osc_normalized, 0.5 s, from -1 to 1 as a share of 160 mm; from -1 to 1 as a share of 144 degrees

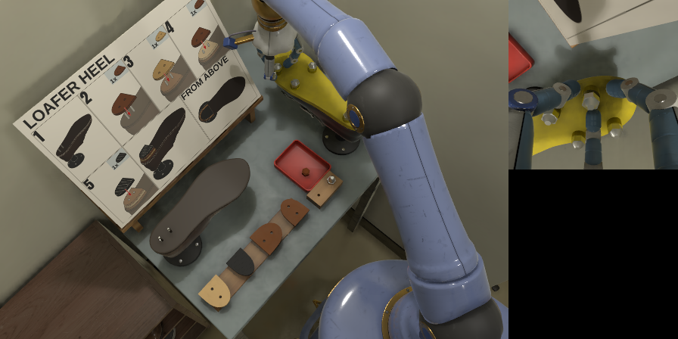R 622 -226 153, 0 -3 -100, 47 -88 2, 33, tips 0 -24 147, 21 12 147, -21 12 146. Base. Camera 206 227 1008, 30 -26 -92, -74 -68 -5

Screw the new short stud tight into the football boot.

[-0.022, -0.002, 0.006, 0.008, 0.003, 0.244, 0.54, 0.000, 0.000, 0.000, 0.000, 0.000, 0.000, 0.000, 0.000, 0.000, 0.000, 0.000, 0.000]
